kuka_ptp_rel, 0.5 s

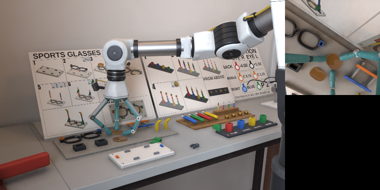R joints 59 -1 -71 58 -127 87 -36, 540 146 -14, 2 1 -100, 0 -100 -1, 41, tips 0 -24 167, 25 14 168, -24 14 168. Torso joints 412. Camera -278 584 369, 81 -54 -24, -55 -83 0

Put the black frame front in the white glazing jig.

PTP_REL {A1 0.51, A2 0.08, A3 0.15, A4 0.74, A5 0.33, A6 0.80, A7 0.43}
GRIP(47.5)
SET_thumb({thumb_x 0.0, thumb_y -4.0, thumb_z 1.1})
SET_index({index_x 1.0, index_y 0.6, index_z 0.1})
SET_middle({middle_x -1.6, middle_y 0.0, middle_z 0.0})
